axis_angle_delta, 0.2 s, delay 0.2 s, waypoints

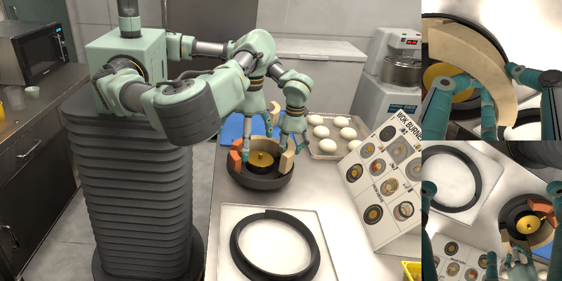R 389 -243 280, 0 0 -100, 0 100 0, 142, tips 0 -82 147, 71 41 147, -71 41 147. L 568 -30 117, 5 2 -100, 99 -13 5, 18, tips 0 27 146, 5 -11 140, -6 -11 141. Base. Camera 334 -914 688, -5 85 -53, 100 7 3

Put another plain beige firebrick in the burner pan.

right position: 0.0 -0.1 0.0; rotation: -0.80 -0.58 -0.16 0.1
left position: 0.3 -0.1 -3.6; rotation: -0.60 -0.80 -0.08 0.1; gripper: 0.3; thumb: 0.0 -2.8 -1.4; index: -1.4 1.6 -1.2; middle: 1.5 1.6 -1.4
base: 0.0 0.1 0.0
